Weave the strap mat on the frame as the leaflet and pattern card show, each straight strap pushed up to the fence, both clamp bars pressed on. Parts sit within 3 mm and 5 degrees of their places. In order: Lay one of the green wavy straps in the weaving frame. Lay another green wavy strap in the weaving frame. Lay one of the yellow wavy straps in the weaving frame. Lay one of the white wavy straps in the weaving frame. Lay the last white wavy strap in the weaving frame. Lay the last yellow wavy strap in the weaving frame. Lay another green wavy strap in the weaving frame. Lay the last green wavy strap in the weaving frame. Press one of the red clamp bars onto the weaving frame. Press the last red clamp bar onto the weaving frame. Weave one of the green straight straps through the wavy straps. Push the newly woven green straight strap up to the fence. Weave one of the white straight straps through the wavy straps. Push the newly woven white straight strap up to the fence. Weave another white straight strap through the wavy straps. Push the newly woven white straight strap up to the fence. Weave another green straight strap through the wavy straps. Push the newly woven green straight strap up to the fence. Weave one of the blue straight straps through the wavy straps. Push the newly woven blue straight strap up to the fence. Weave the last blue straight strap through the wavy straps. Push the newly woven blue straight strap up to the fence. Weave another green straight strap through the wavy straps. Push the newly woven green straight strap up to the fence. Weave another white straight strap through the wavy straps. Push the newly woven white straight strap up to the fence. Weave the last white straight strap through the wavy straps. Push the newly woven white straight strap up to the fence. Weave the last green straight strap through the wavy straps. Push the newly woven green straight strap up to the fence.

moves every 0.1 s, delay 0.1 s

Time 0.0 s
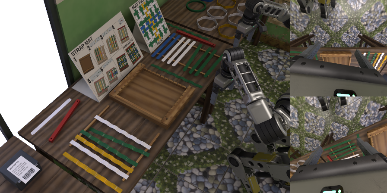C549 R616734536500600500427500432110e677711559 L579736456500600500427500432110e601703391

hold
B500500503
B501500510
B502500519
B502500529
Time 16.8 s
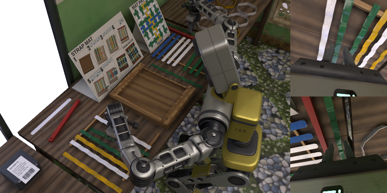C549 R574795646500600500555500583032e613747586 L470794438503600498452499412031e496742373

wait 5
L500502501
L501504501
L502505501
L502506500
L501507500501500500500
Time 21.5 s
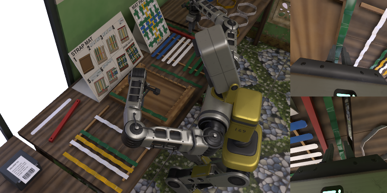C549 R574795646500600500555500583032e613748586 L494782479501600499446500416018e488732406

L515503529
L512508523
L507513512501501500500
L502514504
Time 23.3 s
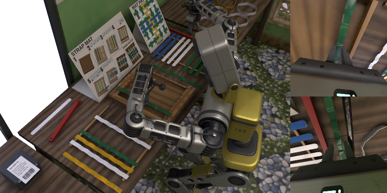C549 R574795646500600500555500583032e613748586 L499788491500600501444500417018e489735419

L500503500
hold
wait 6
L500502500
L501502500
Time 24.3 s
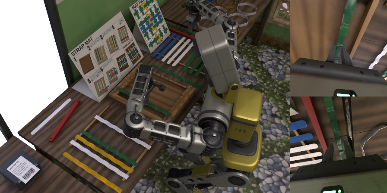C549 R574795646500600500555500583032e613748586 L499789491500600501444501417018e488735419

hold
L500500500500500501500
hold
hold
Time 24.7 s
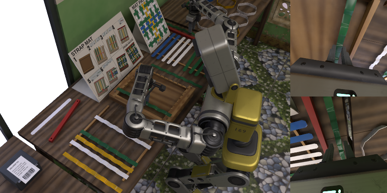C549 R574795646500600500555500583032e613748586 L500790491500600500444500417018e488736419

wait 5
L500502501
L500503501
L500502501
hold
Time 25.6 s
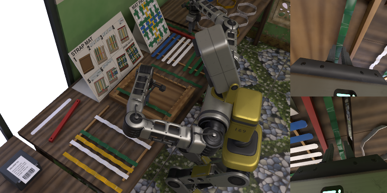C549 R574795646500600500555500583032e613748586 L499790491499600500444500417018e488736419

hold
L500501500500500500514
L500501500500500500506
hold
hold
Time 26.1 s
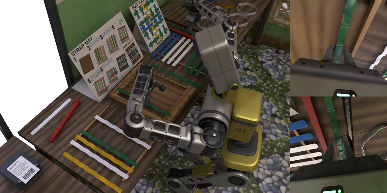C549 R574795646500600500555500583032e613748586 L499790491499600500444500417028e488736420

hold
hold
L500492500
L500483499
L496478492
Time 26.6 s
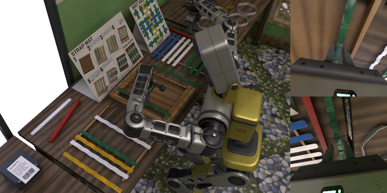C549 R574795646500600500555500583032e613748586 L500790491499600500444500417024e489735419

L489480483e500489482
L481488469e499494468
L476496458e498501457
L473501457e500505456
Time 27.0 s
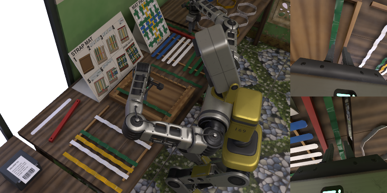C549 R574795646500600500555500583032e613748586 L495781484499600501444500417024e489732411

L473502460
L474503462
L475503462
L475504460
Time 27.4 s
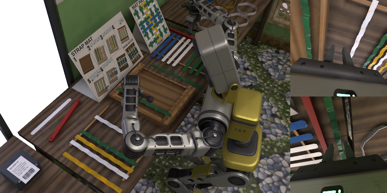C549 R574795646500600500555500583032e613748586 L484782465499600501444500417024e489734393

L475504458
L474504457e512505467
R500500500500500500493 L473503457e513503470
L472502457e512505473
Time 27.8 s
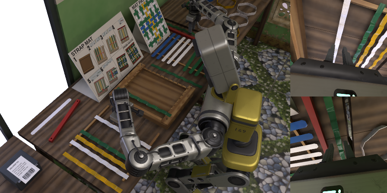C549 R574795646500600500555500583032e613748586 L473784447499600501444500417024e494738378

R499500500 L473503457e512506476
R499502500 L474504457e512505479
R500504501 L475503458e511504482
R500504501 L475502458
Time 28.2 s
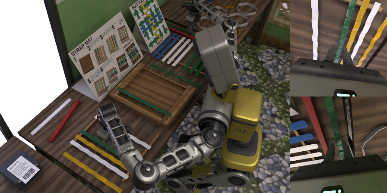C549 R574795646500600500555500583025e613748586 L462785431500600501444500417024e499740367

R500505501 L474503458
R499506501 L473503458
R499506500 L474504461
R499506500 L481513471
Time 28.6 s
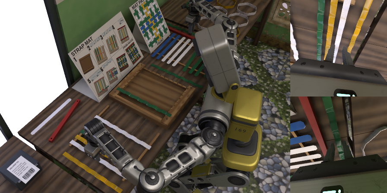C549 R574798647500600500555500583025e613747586 L450786410500600501444500417024e503742362

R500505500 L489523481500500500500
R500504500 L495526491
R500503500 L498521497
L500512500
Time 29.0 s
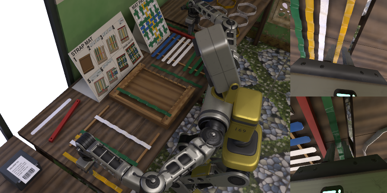C549 R574800647500600500555500583025e613748586 L444794401500600501444501417024e504745360

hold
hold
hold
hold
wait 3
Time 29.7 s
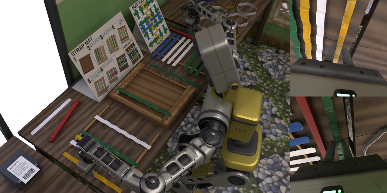C549 R574800647500600500555500583025e613748586 L444797401500600501444500417024e504746360

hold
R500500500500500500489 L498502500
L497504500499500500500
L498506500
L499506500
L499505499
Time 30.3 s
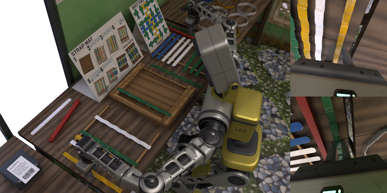C549 R574800647500600500555500583018e613748586 L443799401500600500444500417024e503746361

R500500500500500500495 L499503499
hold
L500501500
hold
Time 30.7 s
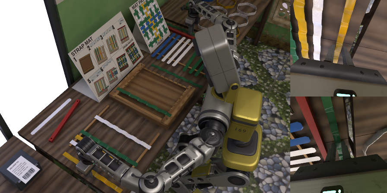C549 R574800647500600500555500583018e613748586 L443800400500600500444500417024e503747361

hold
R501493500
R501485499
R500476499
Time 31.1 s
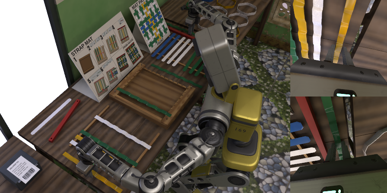C549 R574799647500600500555500583018e613748586 L443800400500600500444500417024e503747361

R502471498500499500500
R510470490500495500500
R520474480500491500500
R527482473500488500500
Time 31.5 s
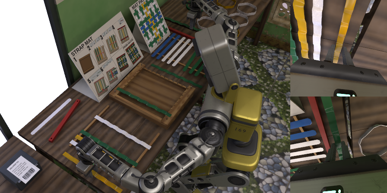C549 R575789646500600500554500584018e615747586 L443800400500600500444500417024e503747361

R528490468499486500500
R520495465499484499500
R511496463499482499500
R501496464499481500500 L500500500
